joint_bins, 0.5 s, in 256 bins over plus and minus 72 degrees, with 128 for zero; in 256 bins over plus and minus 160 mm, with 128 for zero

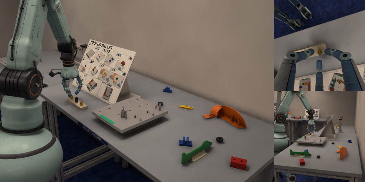R joints -13 13 127 -4 32 -3, 345 81 53, -1 -1 -100, 94 34 -1, 34, tips 0 -25 147, 21 12 146, -21 12 146. Torso joints 255. Base. Camera -710 -791 612, 84 39 -38, 43 -90 1

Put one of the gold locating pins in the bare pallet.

128 132 129 127 123 129 61 128 128 128 128 128 128 128 128 128 128 128 128 128
